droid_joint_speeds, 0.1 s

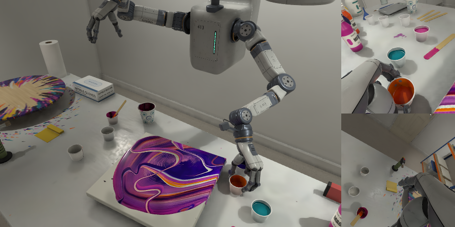R joints 107 51 -68 97 73 -104 52, 484 -233 407, 0 0 -100, 97 -23 0, 96, tips 15 -12 123, 21 106 124, 4 106 125, -13 107 122, -28 104 102. L joints 24 50 -30 84 14 -67 107, 525 413 37, 41 -11 -91, -26 -97 0, 45, tips 15 -15 124, 24 -75 125, 6 -74 125, -10 -40 64, -21 -39 57. Torso joints 556. Camera 1089 591 683, -64 -53 -55, -63 78 -2

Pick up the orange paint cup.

[0.00, 0.00, 0.00, 0.00, 0.00, 0.00, 0.00, 0.00, 0.000, 0.000, 0.000, 0.000, 0.000, 0.000, 0.000, 0.000, 0.000, 0.000, 0.000, 0.000, 0.000, 0.000, 0.000, 0.00, 0.00, 0.00, 0.00, 0.00, 0.00, 0.00, 0.69, 0.000, 0.000, 0.000, 0.000, 0.000, 0.000, 0.000, 0.000, 0.000, 0.000, 0.000, -0.009, 0.000, -0.010, -0.017, 0.000]
